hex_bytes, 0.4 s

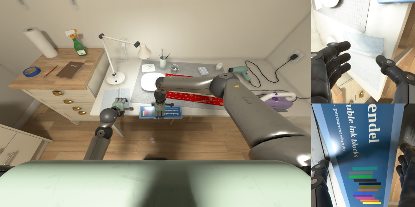R 30 715 402, 1 100 5, 1 5 -100, 126, tips 0 -74 145, 23 72 147, 0 72 146, -23 72 146. L -225 610 391, 0 71 71, 0 71 -71, 46, tips 0 32 144, 23 -31 146, 0 -31 146, -23 -31 146. Base. Head 0 56. Camera 1482, 0 83 56, 100 0 0

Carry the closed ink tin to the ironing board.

8947DA6108017EC89200080080080080080080080080080080080080085484380085282B8259A3800800800800800800800800800800800800800800800800800
